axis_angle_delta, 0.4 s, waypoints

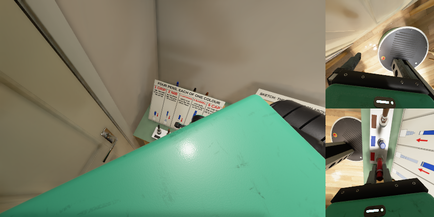R 248 -271 921, 0 0 -100, 84 -55 0, 17. L 130 289 706, 0 0 -100, 0 -100 0, 110. Base. Head -26 60. Camera 110 -29 1676, 45 -22 -87, -43 -90 0

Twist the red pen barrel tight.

right position: 0.1 0.0 -0.1; rotation: 0.09 0.23 -0.97 0.9; gripper: 3.1
left position: 0.0 0.0 0.0; rotation: -0.03 1.00 0.02 0.1
base: 0.0 0.0 0.0
